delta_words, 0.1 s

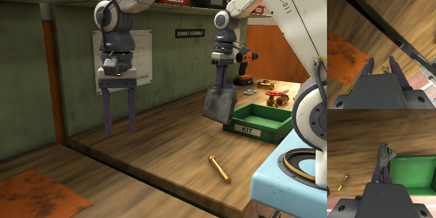R 205 225 951, -3 100 -2, 77 4 64, 7. L -99 225 581, 0 100 0, 99 0 12, 41. Camera 1237, 0 29 96, 100 -1 0

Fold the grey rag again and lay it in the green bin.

R right 5 up 4 tipaway 0 close 1 L right 0
